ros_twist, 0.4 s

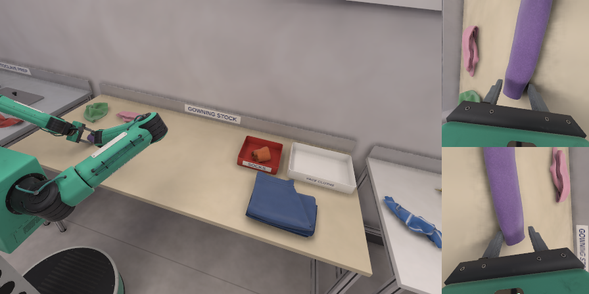R 612 -73 44, 65 15 -74, 76 -3 65, 56. L 622 137 45, 65 -18 -74, -75 1 -66, 56. Base. Camera -236 -860 901, 76 18 -62, 29 -96 7

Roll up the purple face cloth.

right_twist: {linear: {x: -0.025, y: 0.026, z: 0.052}, angular: {x: 0.14, y: 0.58, z: 0.11}}
right_gripper: {position: 0.050}
left_twist: {linear: {x: -0.031, y: -0.026, z: 0.051}, angular: {x: -0.13, y: 0.59, z: -0.08}}
left_gripper: {position: 0.050}
cmd_vel: {linear: {x: 0.000, y: 0.000}, angular: {z: 0.000}}
